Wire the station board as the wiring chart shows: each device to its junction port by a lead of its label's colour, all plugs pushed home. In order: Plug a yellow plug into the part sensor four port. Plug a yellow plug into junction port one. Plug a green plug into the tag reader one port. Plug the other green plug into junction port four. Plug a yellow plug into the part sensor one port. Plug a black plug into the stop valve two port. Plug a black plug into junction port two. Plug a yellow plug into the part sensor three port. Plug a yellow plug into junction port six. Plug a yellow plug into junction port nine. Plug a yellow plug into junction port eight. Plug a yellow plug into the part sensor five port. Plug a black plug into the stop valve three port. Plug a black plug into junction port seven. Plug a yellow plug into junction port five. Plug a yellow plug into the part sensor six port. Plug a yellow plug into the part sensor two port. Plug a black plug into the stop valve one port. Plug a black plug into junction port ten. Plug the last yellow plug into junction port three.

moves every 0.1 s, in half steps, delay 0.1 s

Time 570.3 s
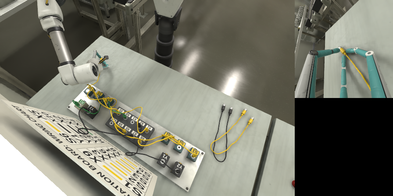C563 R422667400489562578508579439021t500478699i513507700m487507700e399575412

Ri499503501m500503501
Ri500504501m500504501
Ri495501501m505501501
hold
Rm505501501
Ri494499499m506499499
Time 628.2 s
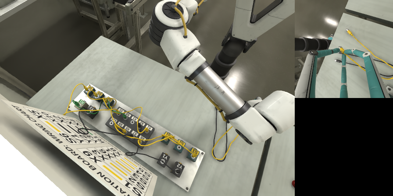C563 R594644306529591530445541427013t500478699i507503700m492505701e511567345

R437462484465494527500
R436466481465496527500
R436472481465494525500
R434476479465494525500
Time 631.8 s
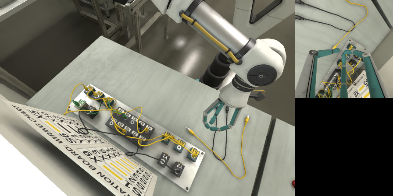C563 R554635289485594469451465420011t500478699i506503700m494503700e498539362

hold
hold
hold
hold
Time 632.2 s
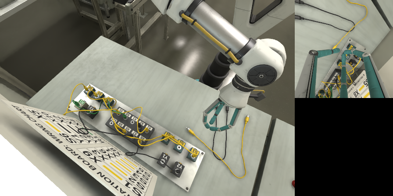C563 R554635289485594469451465420011t500478699i506503700m494503700e498539362

hold
hold
hold
hold
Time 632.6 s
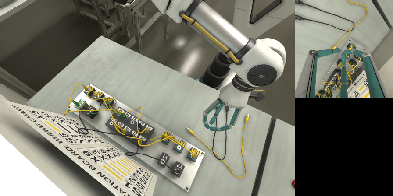C563 R554635289485594469451465420011t500478699i506503700m494503700e498539362

hold
hold
hold
hold
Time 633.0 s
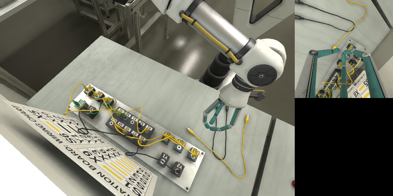C563 R554635289485594469451465420011t500478699i506503700m494503700e498539362

hold
hold
hold
hold
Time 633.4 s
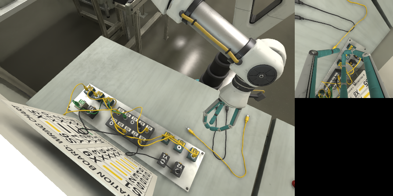C563 R554635289485594469451465420011t500478699i506503700m494503700e498539362

hold
hold
hold
hold
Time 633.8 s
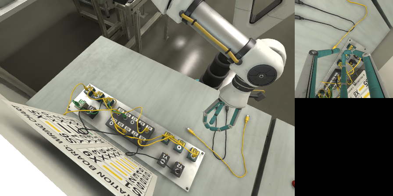C563 R554635289485594469451465420011t500478699i506503700m494503700e498539362

R496506502504502498500t500504500i509506499m491506499
R488516503509506495500t500499500i514508499m486508499
R473536505517512490500t500496500i514508500m487508500
R463550504522516484500
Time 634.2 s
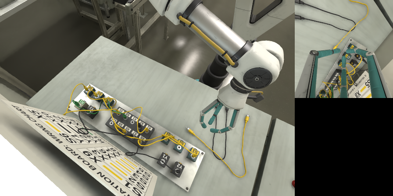C563 R553637290486595472449469420027t500479699i516509699m484509699e497540362

R459562506528520483500
R461568504528522481500
R468572503530522483500
R474572499528520483500
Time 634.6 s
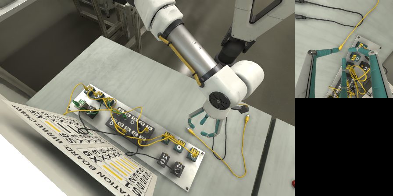C563 R547648292494599488438487423036t500475699i521512700m480512700e494549363

R482566500519514488500
R488556501511508493500
R496542504
R500528502
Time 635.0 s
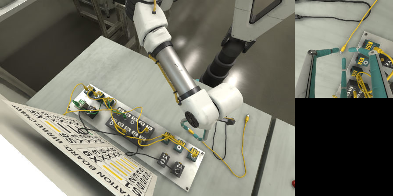C563 R543659292500600500431500427036t500475699i521512700m480512700e494559361

R504518502
hold
R502502502
hold
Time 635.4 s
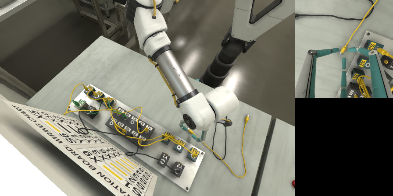C563 R543663293500600500431500427036t500475699i521512700m480512700e494561361

hold
hold
R502510500
R500522502
R500526502
